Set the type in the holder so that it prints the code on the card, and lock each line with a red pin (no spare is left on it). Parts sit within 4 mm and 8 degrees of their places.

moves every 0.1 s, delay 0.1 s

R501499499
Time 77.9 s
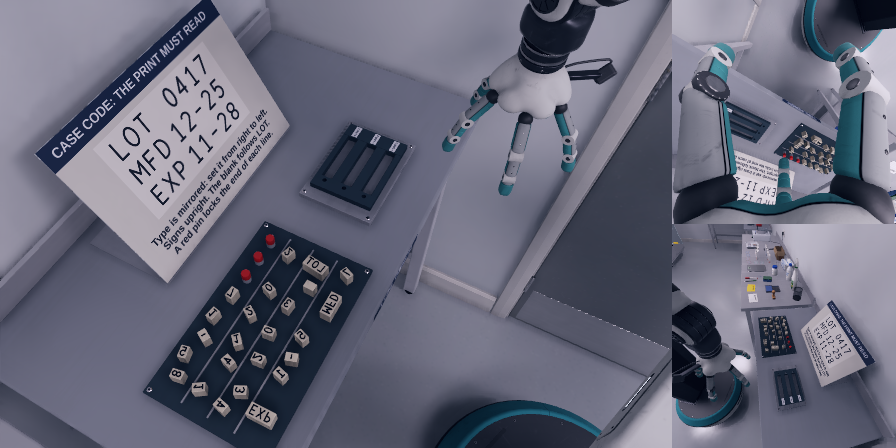C557 R565651388500600500425500434158t500410647i585472647m553573647r447573647l415472647e604521322

B504501500
B514505500
B525509500
B531512500
B529511500
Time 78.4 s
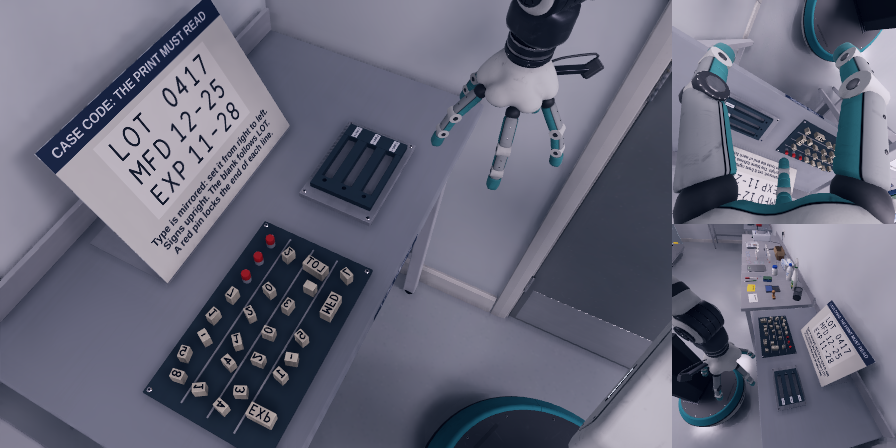C557 R555651393500600500425500434158t500410647i585472647m553573647r447573647l415472647e595521327

B521508500
hold
hold
R505498499
hold
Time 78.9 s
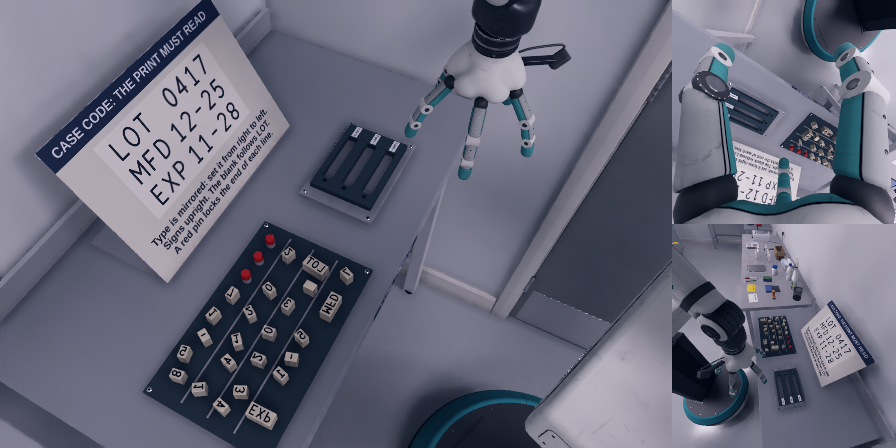C557 R553651394500600500425500434158t500410647i585472647m553573647r447573647l415472647e591520329

hold
hold
hold
hold
Rt500496498i504499498m498497500r502497500l503501500
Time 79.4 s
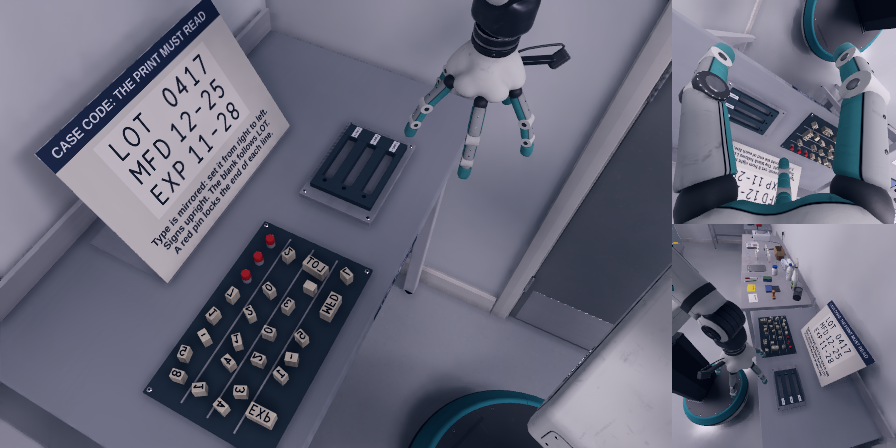C557 R552651395500600500425500434158t500410647i585472647m553573647r447573647l415472647e590521329

Rt500481489i515495492m495494502r505494502l508503502
Rt500474483i516495491m488483506r512483506l520507506
Rt500477483i516495490m488483504r512483504l520506504
Ri512496491m488483504r512483504l520506504
Ri511496491m487483502r513483502l520506502
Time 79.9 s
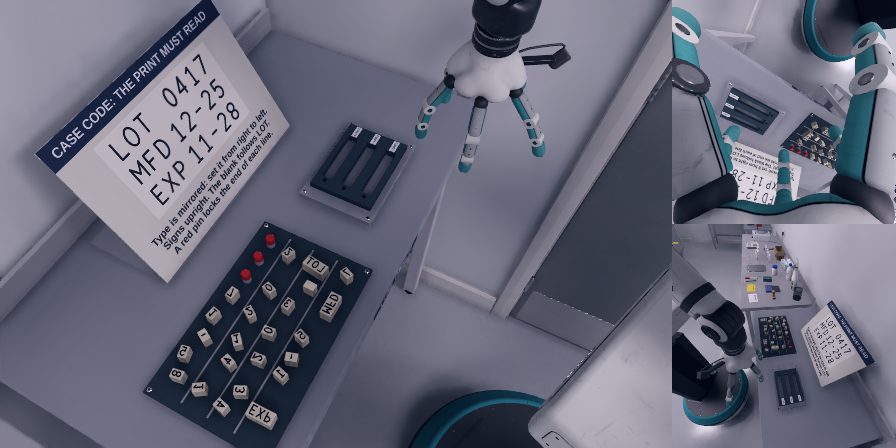C557 R552651395500600500425500434150t500382628i606466635m538553652r462553652l438480652e590521329

Rm488483500r512483500l520507500
Rm488483499r512483499l520507499
Rm488483498r512483498l520507498
Ri501500499m488484496r512484496l519506496
Rm488485495r512484495l518506495
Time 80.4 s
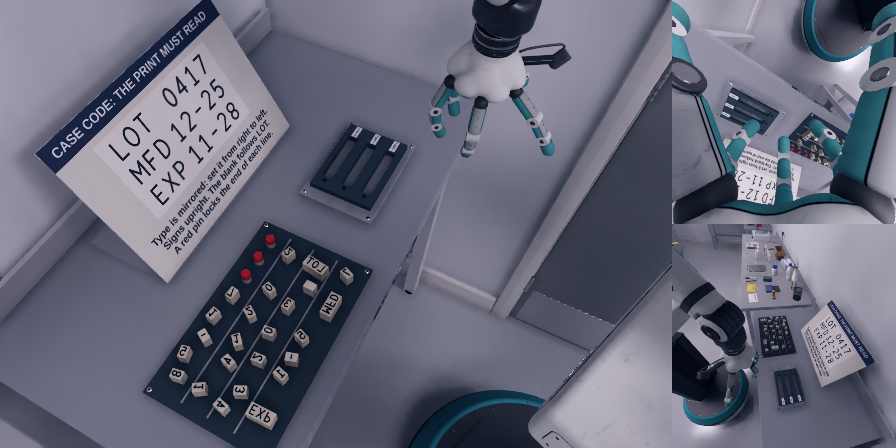C557 R552651395500600500425500434113t500381627i611464630m522530651r478530651l465489651e590521329

Rm491488496r512485494l514504496
Rr511485492
Rr511485491l504501499
Rr510486490
R502499499r509487489
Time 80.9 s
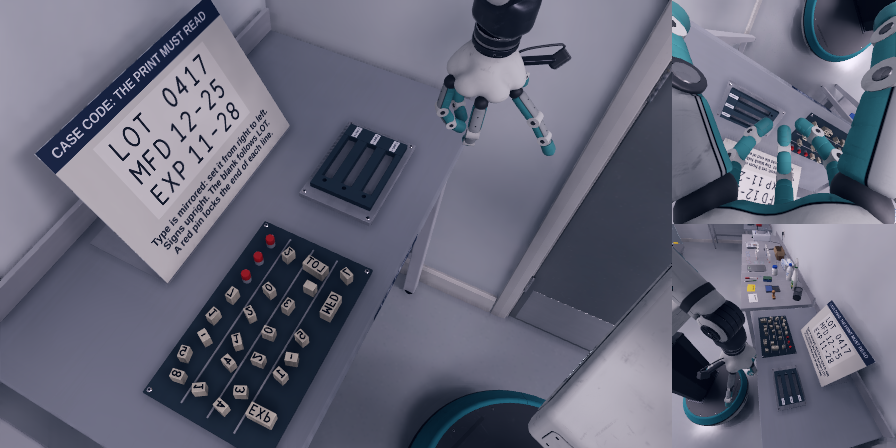C557 R552651395500600500425500434084t500381627i612464629m513518647r495507639l479493647e590521329

Rr509488488
Rr508488487
Rr508489486
Rr507490486
R501499499500501500500r506491485
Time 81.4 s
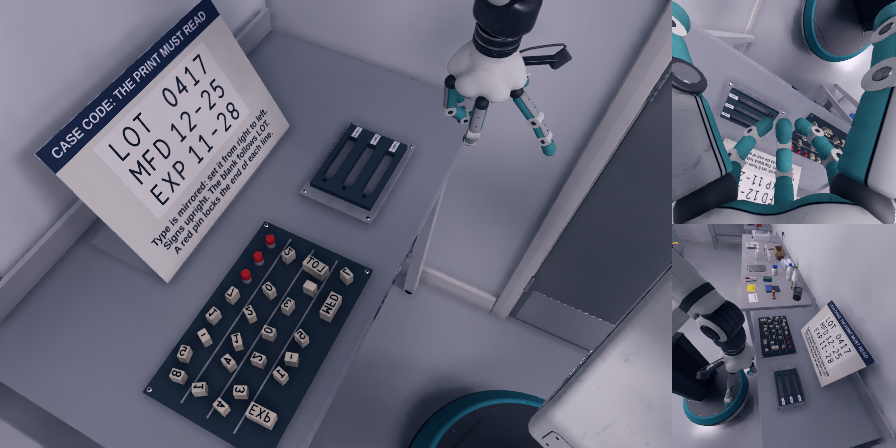C557 R552651395500600500425500434087t500381627i612464629m513518647r508489618l479493647e590521329

R501499499500502500500r506492485
R498501498500506500500r504494486
R494504496500513500500r502497489
R490507493500522500500r501499492
R485510491500531499500r500500493
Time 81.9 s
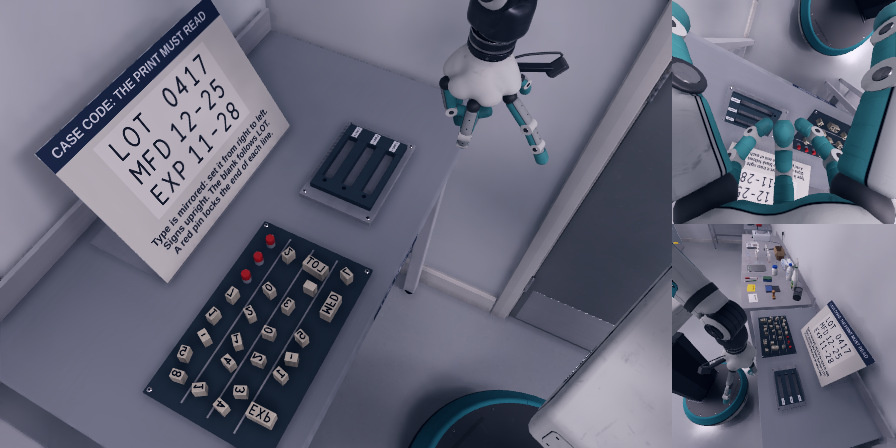C557 R549653393501600500413500450092t500381627i612464629m513518647r513482601l479493647e589521330

R481513488500538499500r500501493
R478515487500543500500r500501494
R477516487500546500500
R476515487499546500500
R476515487499547500500
